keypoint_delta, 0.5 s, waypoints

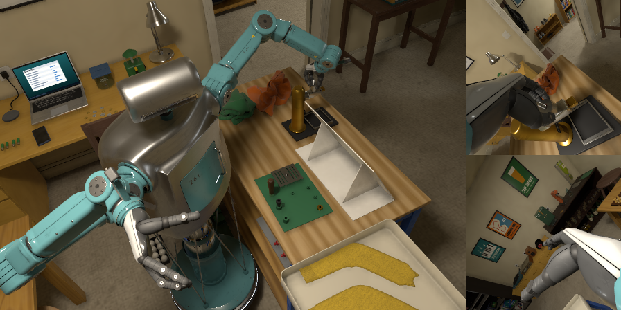R -146 581 318, 99 0 -16, -15 29 -94, 96, tips 15 -12 123, 21 106 124, 4 106 125. L 239 988 1286, 0 100 0, 49 0 -87, 27, tips 16 -26 124, 24 -68 125, 6 -68 125. Base. Camera 1223, -8 73 68, 99 11 0

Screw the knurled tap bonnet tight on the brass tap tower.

R501500500 L500499500458500515541500485t502473491i498514496m500514495 B500500500
